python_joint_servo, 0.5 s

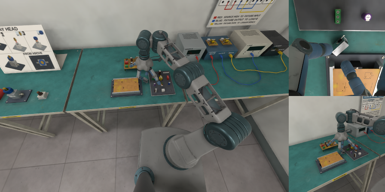R joints 63 -100 65 26 -44 90 -64, 517 205 61, -1 0 -100, -82 58 1, 29, tips 0 -24 157, 124 0 138, 0 24 158, -124 0 138. Torso joints 499. Camera 7 168 654, 50 4 -86, 7 -100 0
arm.servo_j([1.099, -1.741, 1.131, 0.451, -0.766, 1.564, -1.121])
arm.gripper.move(0.029)
arm.move_thumb(0.000, -0.024, 0.157)
arm.move_index(0.124, 0.000, 0.138)
arm.move_middle(0.000, 0.024, 0.158)
arm.move_ring(-0.124, 0.000, 0.138)
torso.move(0.499)

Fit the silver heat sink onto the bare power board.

arm.servo_j([1.121, -1.760, 1.175, 0.407, -0.775, 1.564, -1.114])
arm.gripper.move(0.020)
arm.move_thumb(0.000, -0.020, 0.156)
arm.move_index(0.122, 0.000, 0.140)
arm.move_middle(0.000, 0.018, 0.156)
arm.move_ring(-0.122, 0.000, 0.140)
